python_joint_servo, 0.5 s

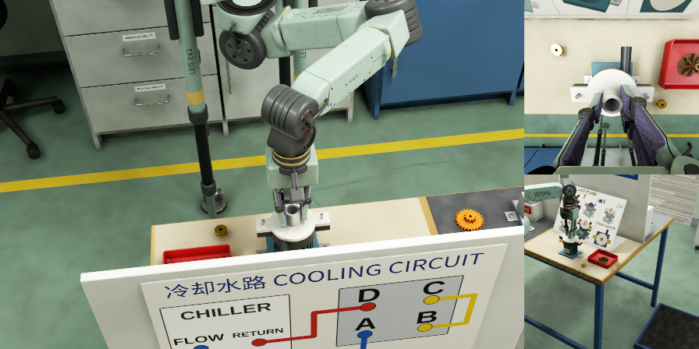R joints -55 114 79 101 65 95 -45, 699 1 126, 0 0 -100, -7 -100 0, 25. Torso joints 555. Camera 1504 -140 1115, -67 8 -73, 17 98 -5
arm.servo_j([-0.964, 1.981, 1.387, 1.759, 1.130, 1.662, -0.782])
arm.gripper.move(0.025)
torso.move(0.555)

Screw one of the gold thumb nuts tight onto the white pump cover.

arm.servo_j([-0.966, 1.977, 1.391, 1.768, 1.135, 1.655, -0.786])
arm.gripper.move(0.040)
